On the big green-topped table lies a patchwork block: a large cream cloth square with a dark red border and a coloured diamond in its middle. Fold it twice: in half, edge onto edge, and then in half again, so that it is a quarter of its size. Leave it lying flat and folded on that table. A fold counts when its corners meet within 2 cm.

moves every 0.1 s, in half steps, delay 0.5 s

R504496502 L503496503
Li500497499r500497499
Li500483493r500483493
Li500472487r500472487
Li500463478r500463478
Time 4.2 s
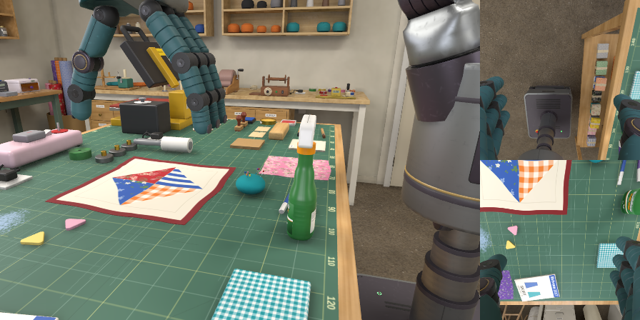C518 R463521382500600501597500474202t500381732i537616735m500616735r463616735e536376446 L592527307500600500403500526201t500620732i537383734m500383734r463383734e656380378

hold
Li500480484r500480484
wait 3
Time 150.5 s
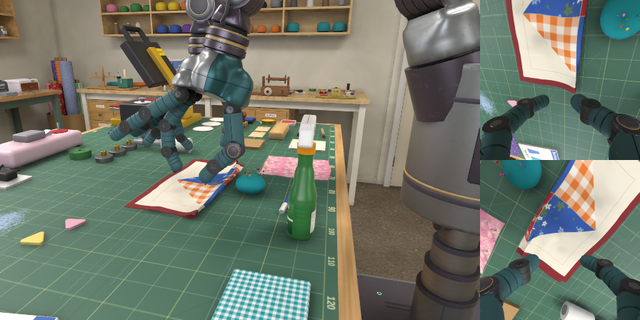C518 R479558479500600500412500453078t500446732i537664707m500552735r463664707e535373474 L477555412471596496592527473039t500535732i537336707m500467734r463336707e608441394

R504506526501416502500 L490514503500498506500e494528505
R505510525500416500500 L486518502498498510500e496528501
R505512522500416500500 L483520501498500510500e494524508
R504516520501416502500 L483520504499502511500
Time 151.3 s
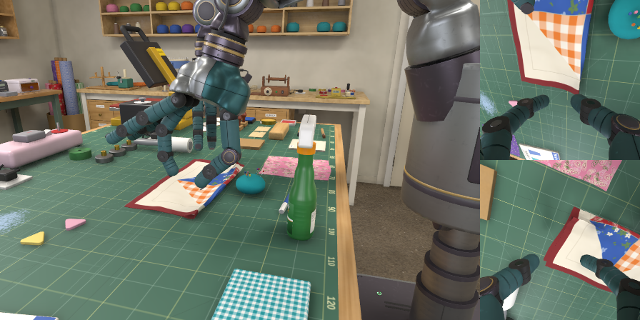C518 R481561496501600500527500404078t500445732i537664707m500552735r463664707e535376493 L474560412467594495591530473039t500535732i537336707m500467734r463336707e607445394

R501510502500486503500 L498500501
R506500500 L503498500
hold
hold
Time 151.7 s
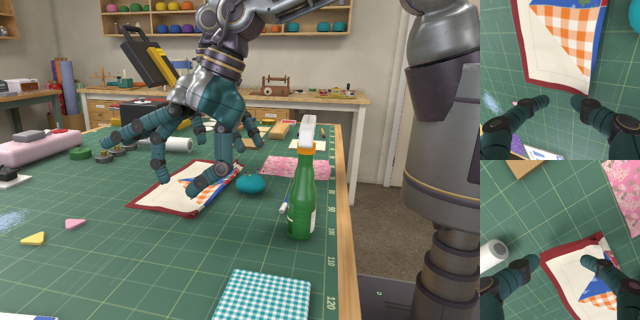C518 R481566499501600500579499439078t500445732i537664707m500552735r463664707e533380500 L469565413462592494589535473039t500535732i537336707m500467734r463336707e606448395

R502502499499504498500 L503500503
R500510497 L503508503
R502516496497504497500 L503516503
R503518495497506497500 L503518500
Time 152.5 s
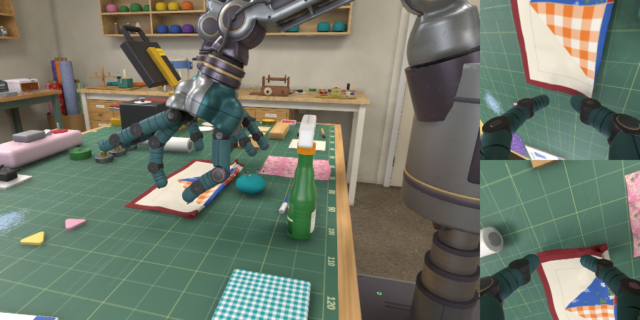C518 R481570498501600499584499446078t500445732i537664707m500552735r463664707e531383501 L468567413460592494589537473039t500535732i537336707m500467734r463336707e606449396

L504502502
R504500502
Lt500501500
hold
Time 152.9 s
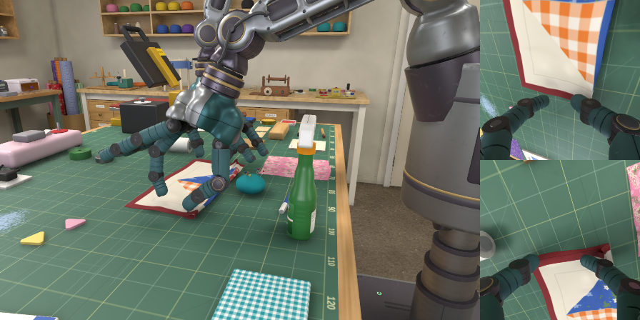C518 R481575497503600498582497443078t500445732i537664707m500552735r463664707e528387502 L468572413460592494589537473039t500535732i537336707m500467734r463336707e606452396

Lt500502500
hold
R504500502t500497500m500503500
R506500500499498498500t500490500m500509500 Lt500502501
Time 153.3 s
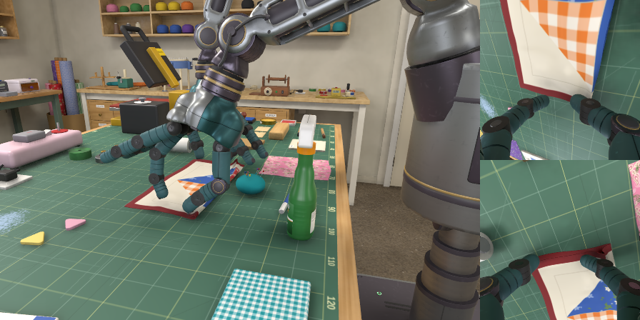C518 R481576497502600499582497443078t500446732i537664707m500552735r463664707e528387501 L468572413460592494589537473039t500534732i537336707m500467734r463336707e606452396

R508500501499496498500t500489500m500510500 Lt500503501
R508500501499494498500t500489500m500510500
R508500501499494498500t500491500
R508500501500494500500
R508500501500494500500t500498500m500500499 Lt500503501
Rt500509500i500495504m500488499r500497503
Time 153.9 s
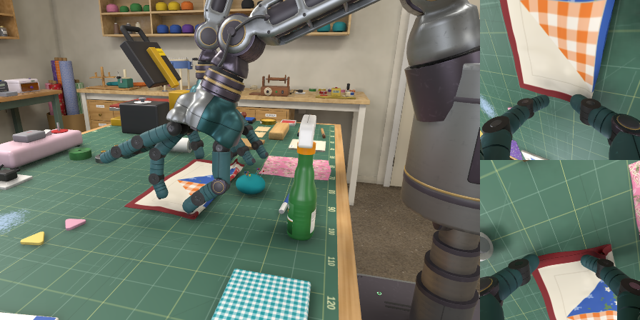C518 R482576497502600499583497444085t500442732i537664707m500556735r463664707e528387501 L468572413460592494589537473039t500535731i537336707m500467734r463336707e606452396

Rt500519498i500490508m500475496r500493506
R504498502499500498500t500527496i500490508m500464493r500490509
Rt500523497i500490508m500474495r500490508
Rt500515499i500490507m500488499r500490508
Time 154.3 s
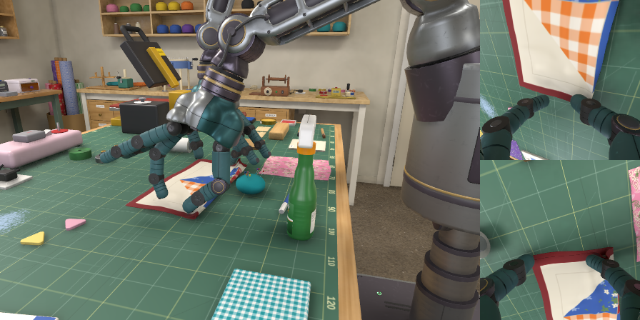C518 R483576497502600499585498448101t500434731i537664707m500563734r463664707e528386501 L468572413460592494589537473039t500535731i537336707m500467734r463336707e606452396

Rt500488503i500511491m500523506r500509492
Rt500478503m500531506 Lt500504501
Rt500477503m500527504
Rt500481501
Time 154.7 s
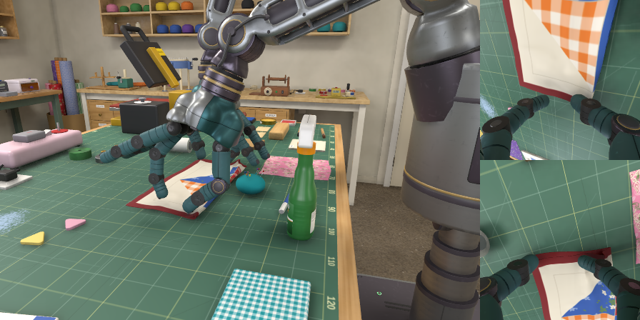C518 R484576497502600499586497449053t500453729i537655714m500534729r463657713e528387502 L468572413460592494589537473039t500535732i537336707m500467734r463336707e606452396

R501500502t500486500m500507500
Rt500489500
Rm500504500 Lt500503502
Rt500496501
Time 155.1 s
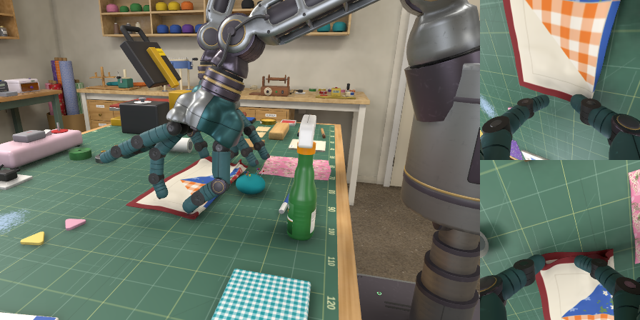C518 R484576497503600499586497449075t500448731i537662709m500551734r463662709e528386502 L468572413460592494589537473039t500535732i537336707m500467734r463336707e606452396

R498500501t500499501
R491500502t500500501m500501500 L504500502
R485500505t500501500
R483500504t500501500m500499500
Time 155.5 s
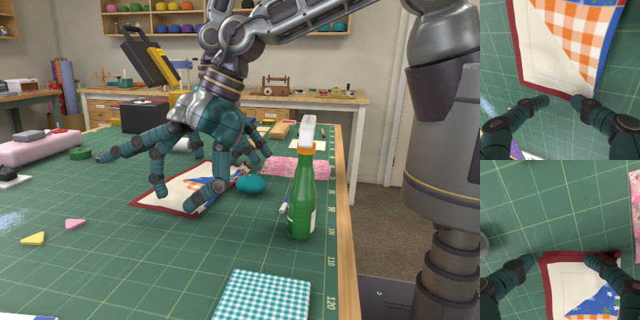C518 R484576497502600499586497449099t500433731i537664707m500560734r463664707e528386502 L468572413460592494589537473040t500536732i537336707m500467734r463336707e606452396

R485500505t500502500
R487498503m500498500 Lt500503500
R484498503t500501501
R484498503m500498500
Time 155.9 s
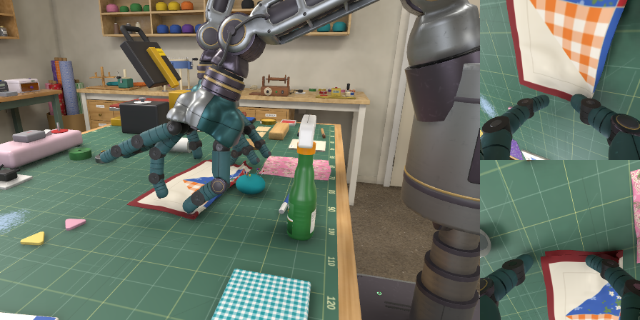C518 R482576497502600499586497448100t500434732i537664707m500562734r463664707e528387502 L468572413460592494589537473040t500535733i537336707m500467734r463336707e606452396

R490492503
R496484501
R506474500 L504498502
R514470498t500501499
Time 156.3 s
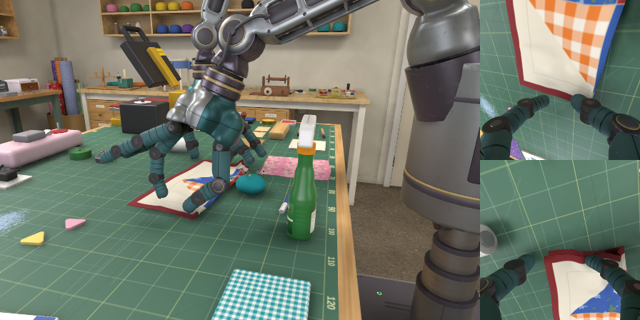C518 R478576498503600499586497449096t500437732i537664707m500561734r463664707e527388502 L468572413460592494589537473040t500535732i537336707m500467734r463336707e606452396

R519472497498506501500t500506499m500494500
R520480496501514502500t500512499m500488500
R525488495501514502500t500512500m500488500
R532494491t500512500m500488500
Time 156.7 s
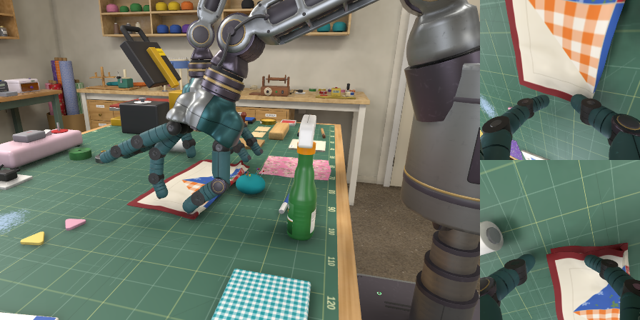C518 R477573498503600499586497449095t500437733i537664707m500560734r463664707e528387503 L468572413460592494589537473040t500536732i537336707m500467734r463336707e606452396

R526496494t500512500m500488500
Rt500512500m500488500
R503498500t500501500m500498500
Rt500507498i500496504m500490497r500496504
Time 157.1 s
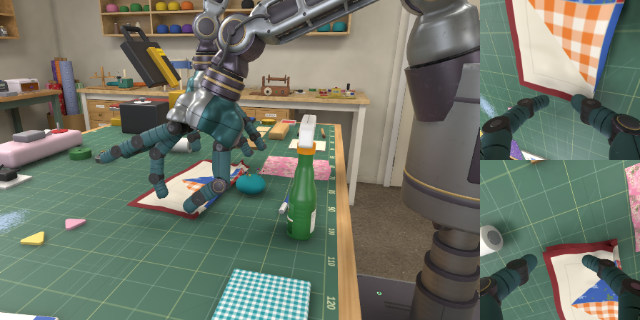C518 R481569497501600499581498442077t500446732i537664707m500551735r463664707e532382500 L468572413460592494589537473040t500536732i537336707m500467734r463336707e606452396

Rt500502500i500501500m500497500r500500499
Rt500504500
Rt500503501r500501499
Rt500507498i500497502m500489497r500502498
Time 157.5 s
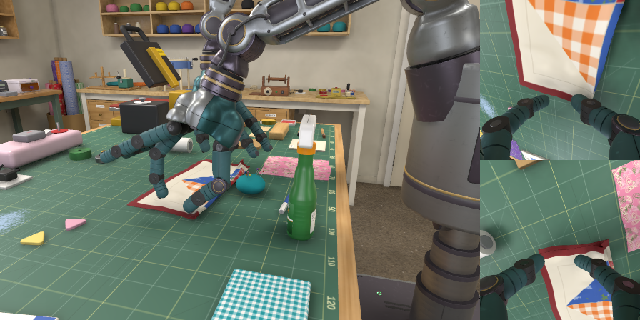C518 R484569496501600499581498442053t500457732i537664707m500538735r463664707e532381500 L468572413460592494589537473040t500536732i537336707m500467734r463336707e606452396

Rt500501500i500500499m500499500r500506495 Lt500502501
Rt500500501i500502498m500502501r500506494
Ri500504496m500506502r500506494
Rt500499501i500504496
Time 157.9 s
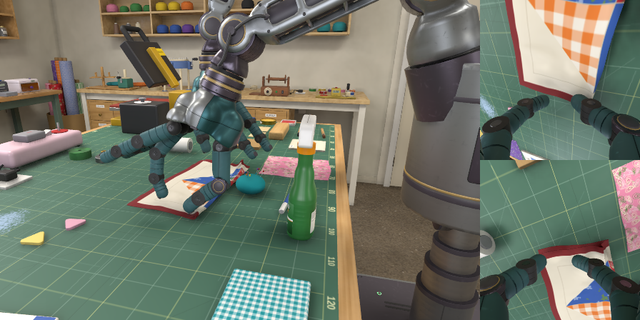C518 R484569496502600499581498442047t500460732i537664707m500536734r463659712e532381500 L468572413460592494589537473040t500536732i537336707m500467734r463336707e606452396

Ri500506494r500504496
R506498500500502500500i500506494r500504496
R510502499500504500500i500507494r500504496
R514510501500506500500r500504496
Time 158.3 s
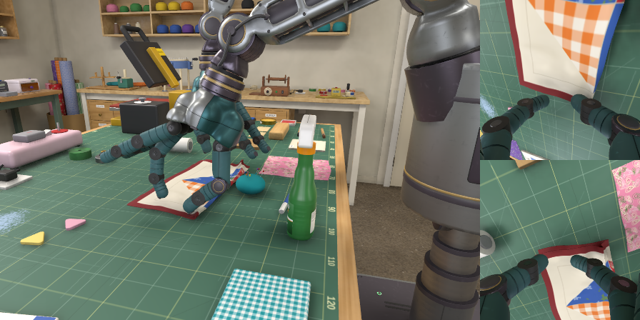C518 R484569496502600499581498442044t500462732i537659711m500534735r463660710e532381500 L468572413460592494589537473040t500536732i537336707m500467734r463336707e606452396

R518516503500508500500r500504496 Lt500501500
R517518501500506500500i500504496r500504496
R514516501498504501500i500502498r500504496
R508514501500504500500r500508493
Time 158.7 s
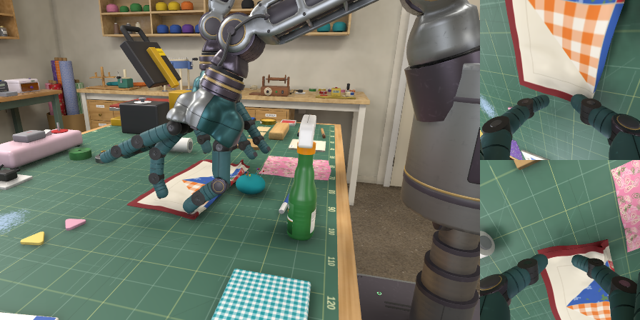C518 R485570495502600499581498441045t500462732i537658713m500535735r463658712e532381499 L468572413460592494589537473040t500536732i537336707m500467734r463336707e606452396

R507510502500502500500i500504496
R503506500t500495500i500504496m500505500
Rt500490500m500509500r500506494
Rt500489500m500510500r500504496 Lt500502501
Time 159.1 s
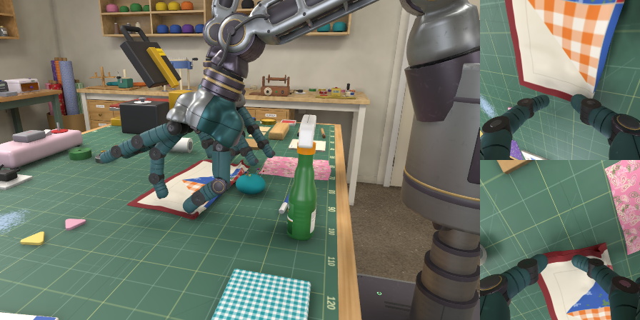C518 R488574495502600499578498437045t500462732i537662709m500535735r463655714e530383500 L468572413460592494589537473040t500535732i537336707m500467734r463336707e606452396

Rt500489500m500510500r500504496
Rt500491501r500506495
Rt500492501m500506501
Rt500496501i500503497m500502500r500503497
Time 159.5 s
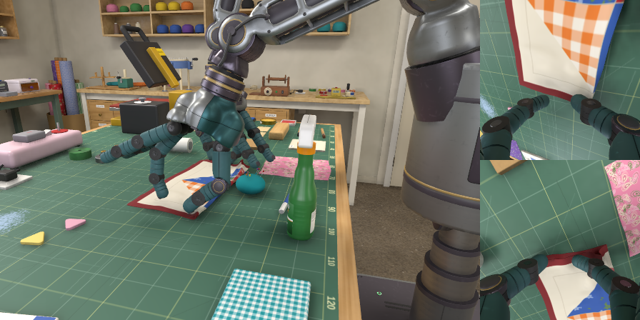C518 R488576495501600499577498436049t500460731i537661709m500538734r463661709e529384499 L469572413460592494589537473040t500535732i537336707m500467734r463336707e606452396

Rt500505500i500500499m500490499r500497503
Rt500513498i500496503m500479495r500491508
Rt500520495i500493506m500470491r500490508
Rt500516496i500492506m500479494r500490508
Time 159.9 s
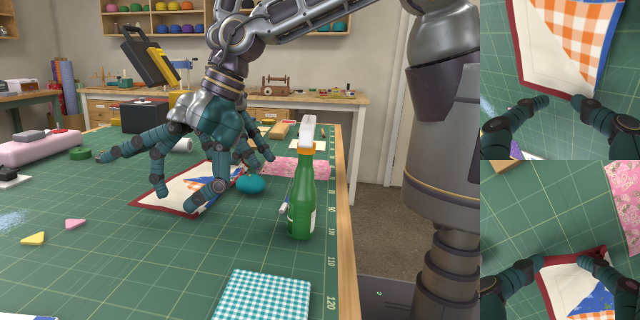C518 R488576495501600499577498436063t500454731i537661710m500545734r463664707e529384499 L468572413460592494589537473040t500536732i537336707m500467734r463336707e606452396

Rt500491503i500512490m500516505r500507494
Rt500481505i500513489m500525508
Rt500477505i500511490
Rt500481504i500505495m500511502
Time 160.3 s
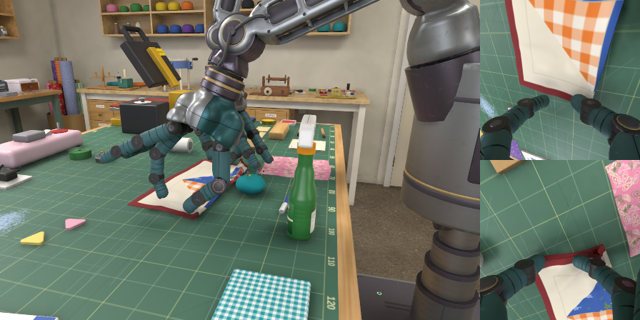C518 R488576496501600499577499436034t500464729i537652717m500526729r463657713e529385499 L468572413460592494589537473040t500536732i537336707m500467734r463336707e606452396

Rt500486503m500507501
Rt500489502i500502498m500506501
hold
Rt500494501
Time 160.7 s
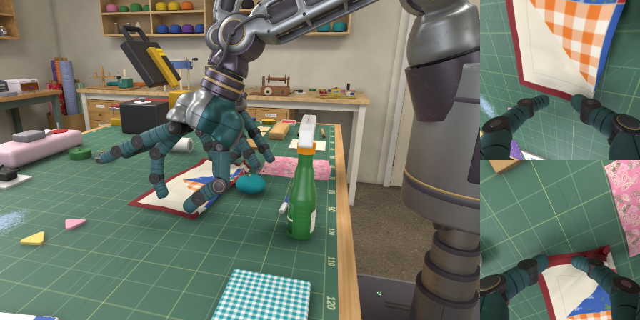C518 R488576495501600499577498436053t500458731i537662709m500539734r463664707e529384499 L469572413460592494589537473040t500536732i537336707m500467734r463336707e606452396

Rt500496501
R503502503t500497501m500502501
R503496503t500498501
R503488503t500499501m500501501
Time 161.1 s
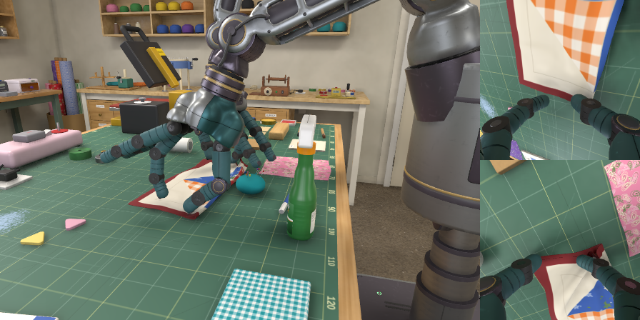C518 R488576495501600499577499436067t500449732i537664706m500545735r463664707e529384499 L468572413460592494589537473040t500536732i537336707m500467734r463336707e606452396

R503480503t500501500
R501470504t500505499m500498499
R500464506t500506499m500497499
R498462507t500505499
R498460507
R498460510
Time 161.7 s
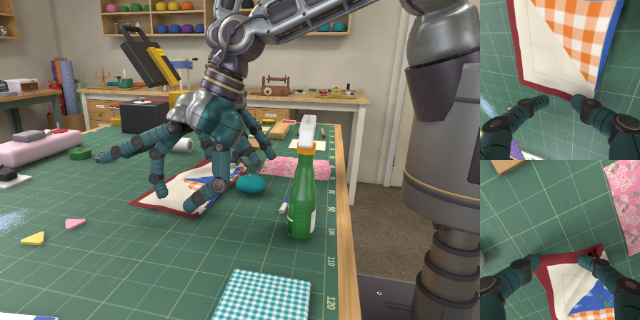C518 R488574496501600499577498436070t500448733i537664706m500546736r463664707e531383499 L468572413461592494589537473040t500536732i537336707m500467734r463336707e606452396

R499466508
R500476506
R501488504
hold
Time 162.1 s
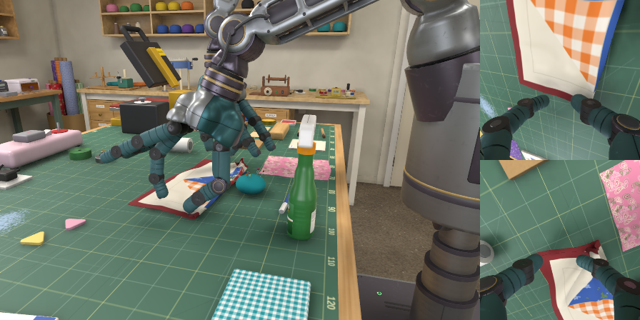C518 R487566497501600499577498436062t500453732i537664706m500544735r463664707e535378499 L468572413461592494589537473040t500536732i537336707m500467734r463336707e606452396

hold
hold
R500490506501518502500t500497500m500504500 L503490500
R493486511503542503500t500496500 L503478500
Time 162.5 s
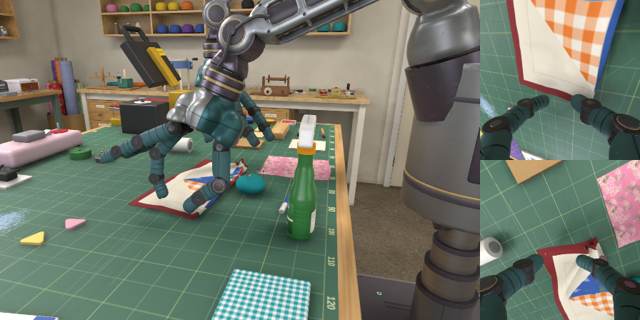C518 R487561498501600499577498436062t500453732i537664706m500544735r463664707e538375500 L468572413460592494589537473040t500535732i537336707m500467734r463336707e606452396

R487478516503566503500 L503458497t500501500
R484474519501586502500 L502442496497504500500t500502499m500497500
R483472520500594500500 L502434496492518499500t500507499m500492500e502482499
R480474520500594500500 L504438499485534497500t500513499m500486500e500488497
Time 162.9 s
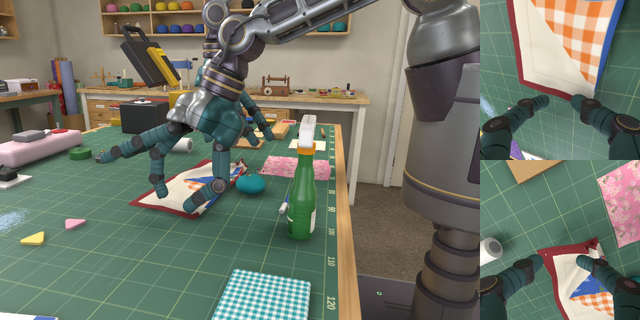C518 R487561498501600499574498432063t500453732i537664706m500544735r463664707e539374499 L468572413460592494589537473040t500536732i537336707m500467734r463336707e606452396

R477474517499594498500 L506454500478550495500t500512500m500488500e500494500
R476472515499594498500 L504466502474560494500e498498507
R476474512502592499500 L505474503469562495500e497504505
R474474506502592499500 L505474503469562498500e498500501
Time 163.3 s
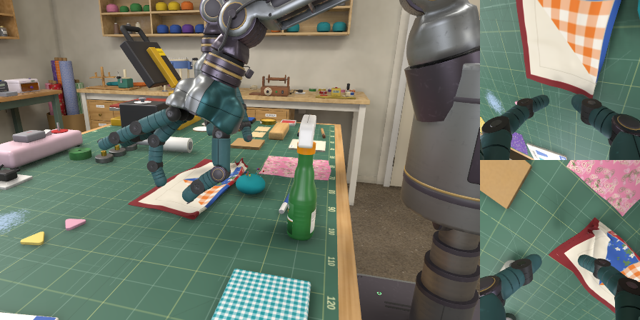C518 R483557502499600500520500402069t500450732i537664706m500547735r463664707e540372495 L468562412460591494587536466046t500538732i537336707m500464734r463336707e607445394

R479478500500594500500 L507476502470562499500
R482484497500594500500 L507474502470562499500
R484488493500592500500 L508474503470562499500
R484490490499592498500 L507474505470562499500
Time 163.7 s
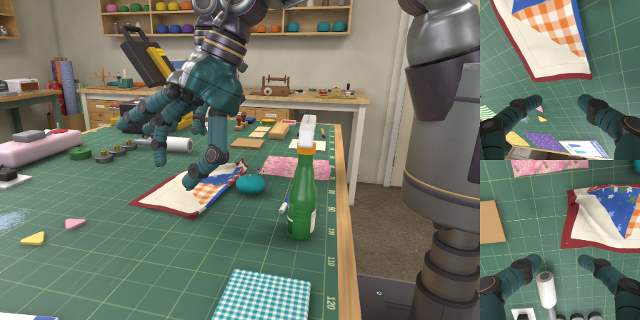C518 R477552505500600500449500414070t500449732i537664706m500547735r463664707e539371490 L469554412460591494564523427068t500550732i537336707m500453734r463336707e609442392

R485492486500592500500 L508476506473562499500e505504488
R489496483500592500500 L511476509475560498500e507506486
R489496481498592501500 L514476507479552497500
R489498481498592501500 L513478510485540497500
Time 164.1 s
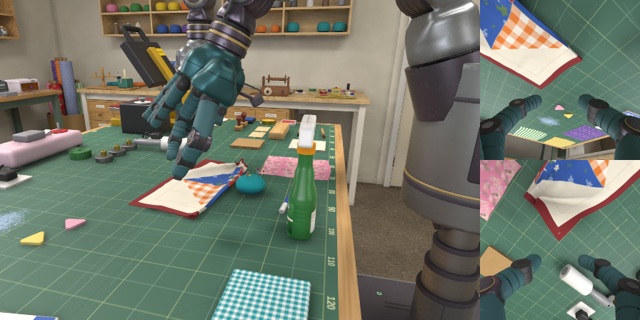C518 R472548504500600500404500472070t500449732i537664706m500547735r463664707e538371484 L470549412457590493520502402069t500550732i537336707m500453734r463336707e611438389

R487502469500594500500 L515482514496522498500
R484504456500594500500 L518488518503506497500
R481506447500592503500 L530496529503498492500
R486508446500592503500 L539502546504498486500
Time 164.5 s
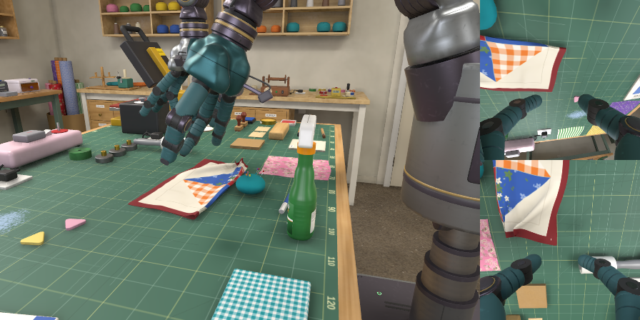C518 R469548501501600500410500544070t500449732i537664706m500547735r463664707e535373476 L472545413455589495474482405069t500550732i537336707m500453734r463336707e614436385

R491510450498592501500 L541510557504500480500e479520528
R493512448498588501500 L535516559504500480500
R493512448499570498500 L528522563504498480500
R493512448499546496500 L523526564503498479500
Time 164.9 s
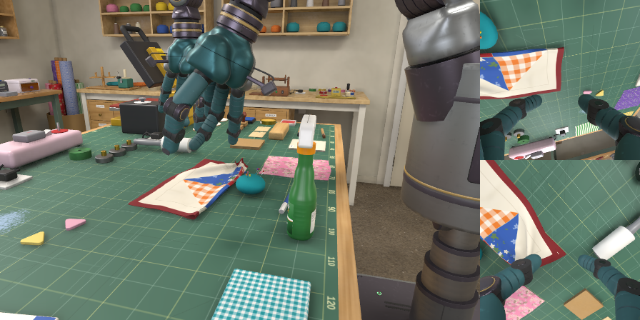C518 R465549492501600500464500593070t500449732i537664706m500547735r463664707e532376466 L476543417458591498464482408069t500550732i537336707m500453734r463336707e615434384

R497514450498522494500 L521526564502500480500
R498516449498504494500 L517528567502500480500
R501514449496498495500 L516528565500500482500
R502514451495496494500 L515528564500500482500
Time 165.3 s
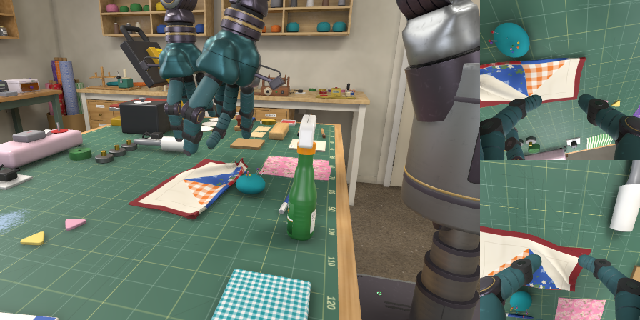C518 R462552480501600499530500595070t500449732i537664706m500547735r463664707e530381453 L483547430470595501462489408069t500550732i537336707m500453734r463336707e611436390

R503510461 L510520552500500487500
R504506473 L507514536499500493500e479536549
R504500486498500501500 L507506518
hold
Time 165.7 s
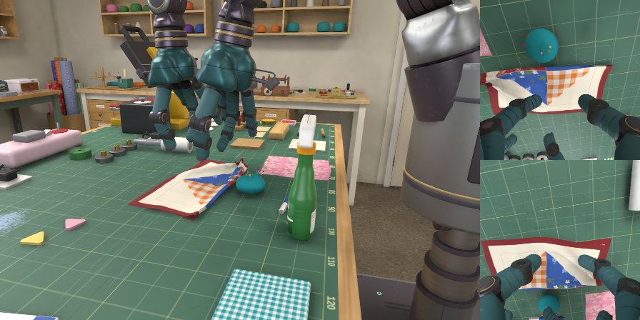C518 R461556469506600497540500592070t500449732i537664706m500547735r463664707e528386446 L487554443484599503461497408069t500550732i537336707m500453734r463336707e604442403

L503496503500500500500
hold
R501496504
hold
